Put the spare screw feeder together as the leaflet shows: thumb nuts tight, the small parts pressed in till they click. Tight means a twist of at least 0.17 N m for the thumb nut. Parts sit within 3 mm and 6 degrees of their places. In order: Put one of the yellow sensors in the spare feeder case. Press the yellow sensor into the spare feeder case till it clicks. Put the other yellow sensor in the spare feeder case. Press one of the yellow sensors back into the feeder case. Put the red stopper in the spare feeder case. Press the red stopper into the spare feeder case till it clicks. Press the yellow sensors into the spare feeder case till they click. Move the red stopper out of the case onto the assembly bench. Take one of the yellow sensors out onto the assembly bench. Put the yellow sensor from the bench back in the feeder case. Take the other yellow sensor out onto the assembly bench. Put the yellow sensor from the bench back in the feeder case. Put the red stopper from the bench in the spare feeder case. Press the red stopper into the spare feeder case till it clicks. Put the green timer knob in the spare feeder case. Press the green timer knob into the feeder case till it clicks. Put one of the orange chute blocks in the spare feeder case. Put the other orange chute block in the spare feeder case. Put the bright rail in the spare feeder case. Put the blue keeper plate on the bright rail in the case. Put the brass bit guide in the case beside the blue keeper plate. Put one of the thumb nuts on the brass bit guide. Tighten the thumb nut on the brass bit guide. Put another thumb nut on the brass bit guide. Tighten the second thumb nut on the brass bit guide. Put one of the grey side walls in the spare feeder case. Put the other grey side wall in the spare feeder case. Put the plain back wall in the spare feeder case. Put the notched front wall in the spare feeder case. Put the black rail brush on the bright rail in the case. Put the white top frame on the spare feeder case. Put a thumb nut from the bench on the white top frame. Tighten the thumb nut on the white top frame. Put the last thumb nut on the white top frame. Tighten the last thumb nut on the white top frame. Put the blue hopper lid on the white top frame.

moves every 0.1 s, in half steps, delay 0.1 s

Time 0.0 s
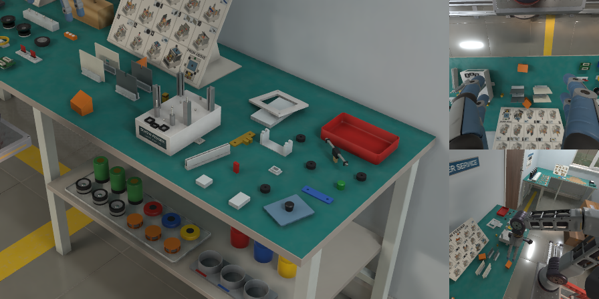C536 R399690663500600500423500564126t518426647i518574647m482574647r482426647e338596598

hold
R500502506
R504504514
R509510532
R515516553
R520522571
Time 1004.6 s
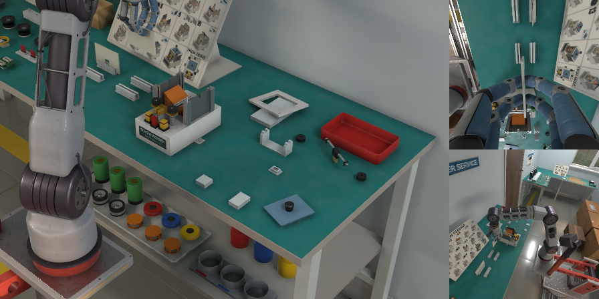C536 R452717684500600500566500575000t518492644i518506644m482507644r482493644e425651593

R575494449
R572494449
R571494448
R571492448
R573492447
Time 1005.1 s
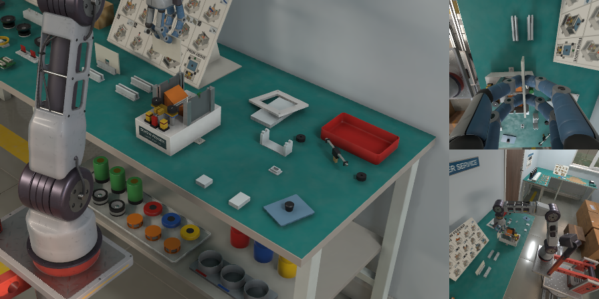C536 R470715670500600500566500575000t518492644i518506644m482507644r482493644e428649586

R572500449
R568514451
R550528462
R533536475
R513534488
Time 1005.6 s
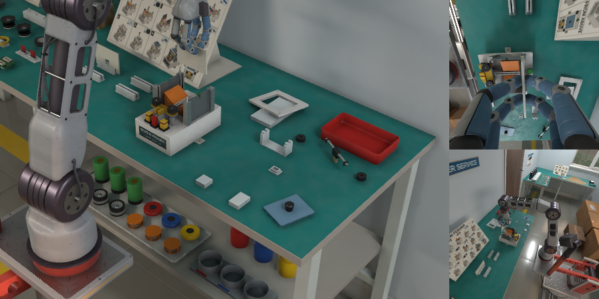C536 R486718659500600500566500575000t518492644i518506644m482507644r482493644e431649582

R504526496500500500500
R499514499
hold
hold
hold
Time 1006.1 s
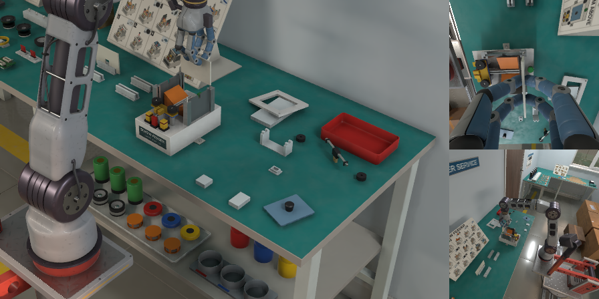C536 R487722658500600499566500575000t518492644i518506644m482507644r482493644e431649582

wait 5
R500502500499502501500
R500504500497502500500
R499506501
R499506501
R501506501
R500506500
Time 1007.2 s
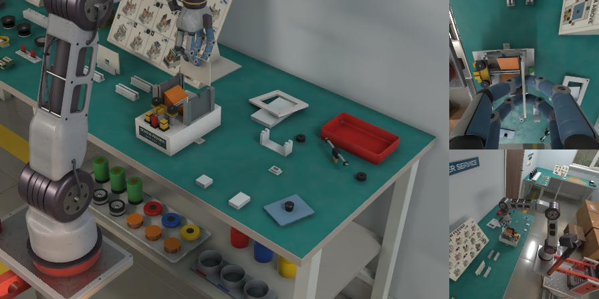C536 R487724658500600498567501574000t518492644i518506644m482507644r482493644e432649583

R500506500
R500506500
hold
R500502500
hold
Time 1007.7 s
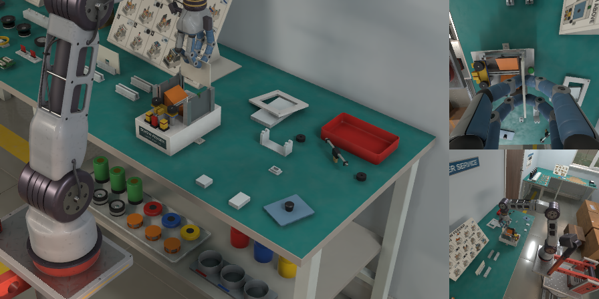C536 R487725658500600498567501574000t518493644i518506644m482507644r482493644e432649583

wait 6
R500500497
R500498497
R499500499
hold
R499504499
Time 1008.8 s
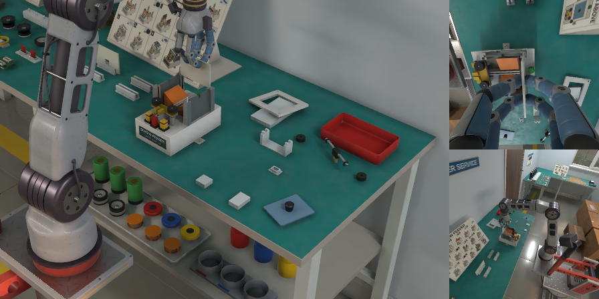C536 R486725658500600498567501574000t518492644i518506644m482507644r482493644e432649583

hold
R500502500
hold
hold
hold
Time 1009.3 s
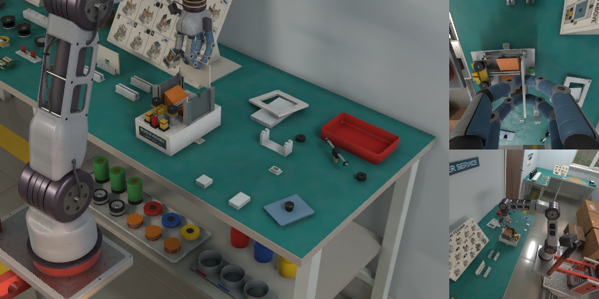C536 R486725658500600498567501574000t518492644i518506644m482507644r482493644e432649583

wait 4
R500502500
R500504500
R501510501
R501514501
R501518501
R500518500
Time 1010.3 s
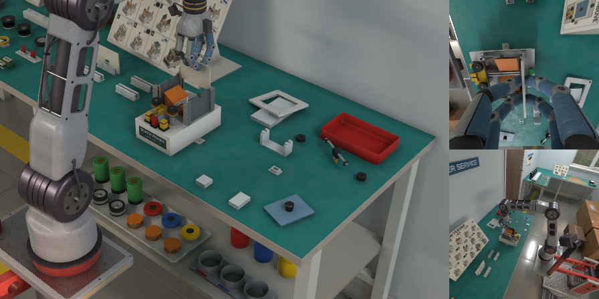C536 R487728658500600498567501574000t518492644i518506644m482507644r482493644e432649584

R500520500
R500520500
R500520500
R500520500
R500520500
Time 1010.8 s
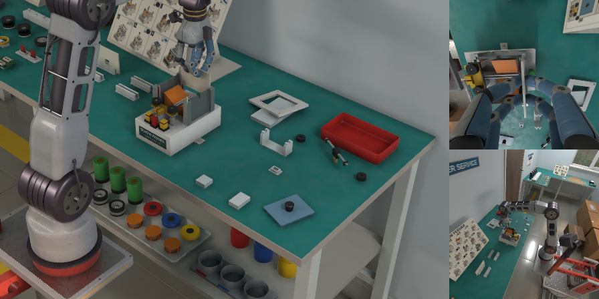C536 R487733658500600498567501574000t518492644i518506644m482507644r482493644e433650584

R500520500
R500522500
R499522499
R499518499
R501514499
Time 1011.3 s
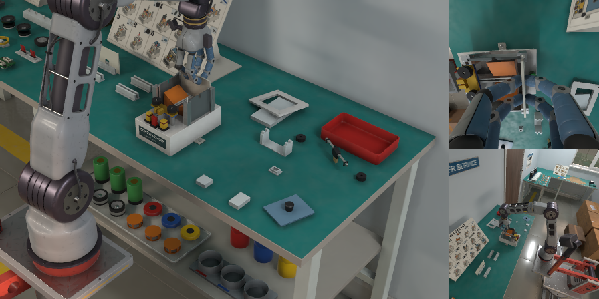C536 R486738658500600498567501574000t518492644i518506644m482507644r482493644e433650585

R501512499
R501508499
hold
hold
hold
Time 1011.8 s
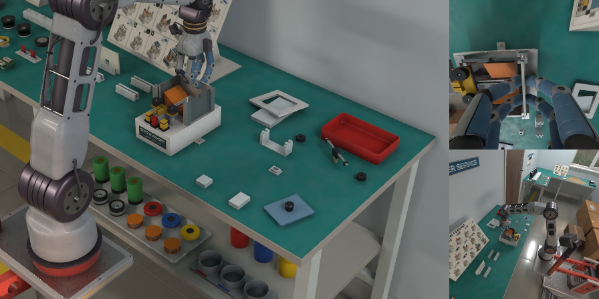C536 R487740658500600498567501574000t518493644i518506644m482507644r482493644e433650585

R500502500
R500506500
R499508499
R499506499
R499504499
R500504500
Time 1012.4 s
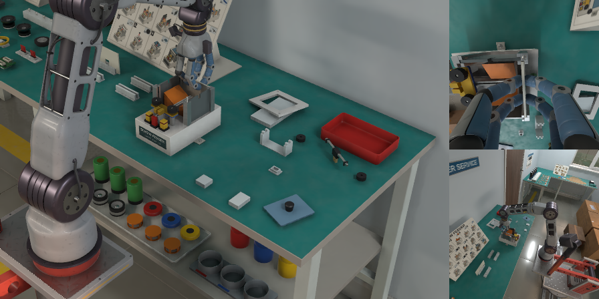C536 R486741658500600498567501574000t518493644i518507644m482507644r482493644e434650586

R500504500
hold
hold
Rt500508496i500488494m500487494r500513494
Rt500499500i500499500m500499500r500501500
Ri500501500m500501500r500499500
hold
Rt500499500
Ri500500499m500500499r500499500
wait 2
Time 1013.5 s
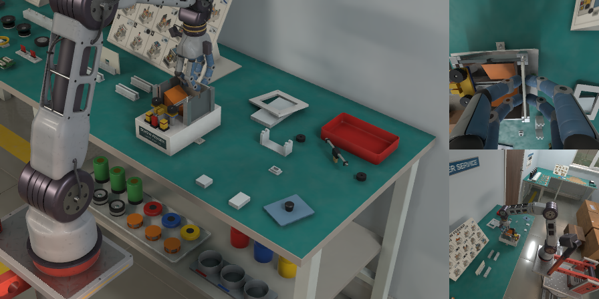C536 R486742658500600498567501574003t518490645i518509644m482510644r482491645e434650586

hold
R500490500
R499476501t500499500i500500501m500500501
R495454506t500500499
R485440514t500499499i500501500m500501500r500499499
R466440529t500497500i500504500m500503500r500496500
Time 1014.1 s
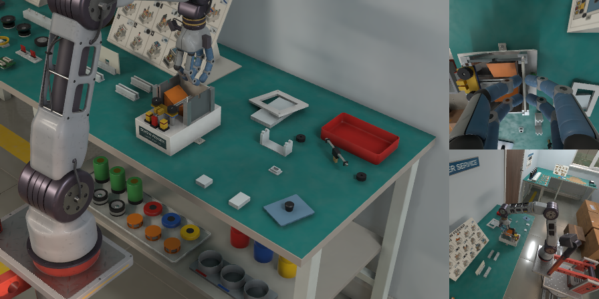C536 R485734659500600498567501574004t518489644i518509644m482510645r482490644e432650585

R449454546t500496502i500505501m500504501r500495501
R434474562t500495502i500506502m500506502r500494502
R428492572501498501500t500495502i500506502m500506502r500494502
R425502575
R425504575t500497501i500503501m500503501
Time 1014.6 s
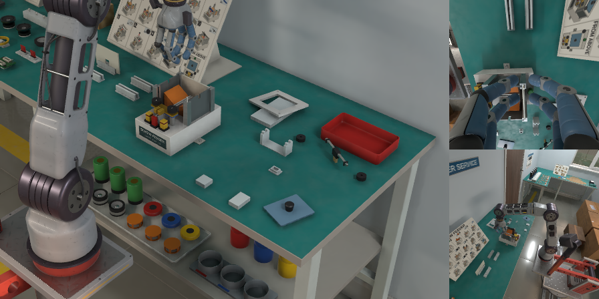C536 R470728674500600499566501575018t518483646i518517646m482517646r482483646e429651591

R425502575503500500500r500498500
R424502574i500502500m500502500r500498500
R421500574t500499500
R421502574t500499500i500502500
R421502574501498501500
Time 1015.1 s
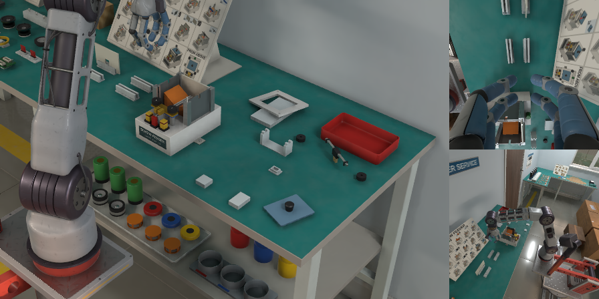C536 R451728693500600499566500575023t518481647i518519646m482519647r482481647e426655603

R424504574
R425512572
R428522570
R425526570
R424526571
